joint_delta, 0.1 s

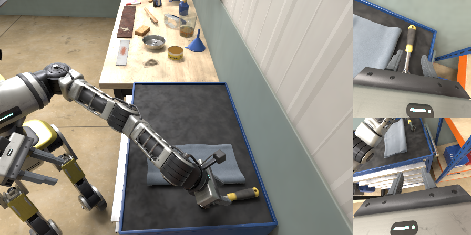R joints 118 36 -90 134 -108 58 -113, 370 22 159, 56 56 -61, 71 -71 -1, 46. L joints 82 11 -45 37 11 -86 64, 711 314 70, 46 52 -72, 78 -62 5, 50. Torso joints 381. Camera 777 -21 682, -42 55 -72, 75 65 6

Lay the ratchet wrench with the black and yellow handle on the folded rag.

R502503500501505502495500 L495499500502499504503500
